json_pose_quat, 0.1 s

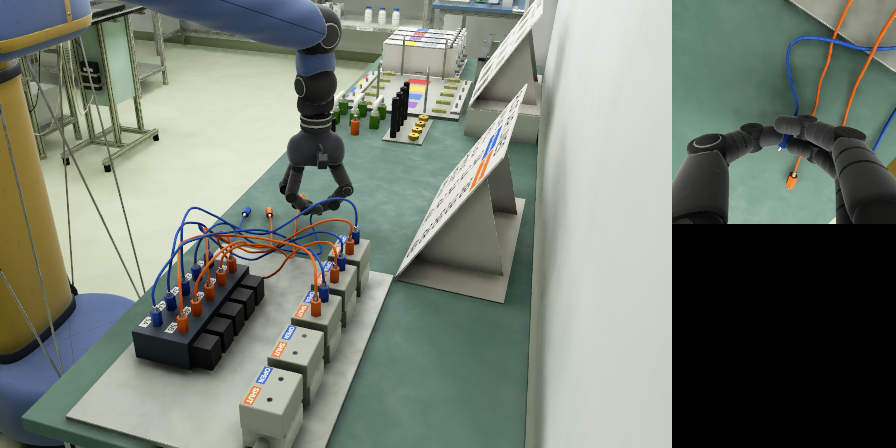R 867 -189 38, 0 1 -100, -92 -39 -1, 0, tips 0 -12 159, 15 -2 158, -15 14 163. Camera 1177 -1232 622, -22 84 -49, 97 26 2
{"arm": {"position": [0.867, -0.189, 0.038], "rotation": [0.004, -0.832, 0.554, 0.000], "gripper": 0.000, "thumb": [0.000, -0.012, 0.159], "index": [0.015, -0.002, 0.158], "middle": [-0.015, 0.014, 0.163]}}

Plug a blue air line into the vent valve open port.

{"arm": {"position": [0.867, -0.189, 0.032], "rotation": [0.001, -0.833, 0.553, 0.000], "thumb": [0.000, 0.005, 0.147], "index": [0.015, -0.010, 0.152], "middle": [-0.015, -0.006, 0.152]}}
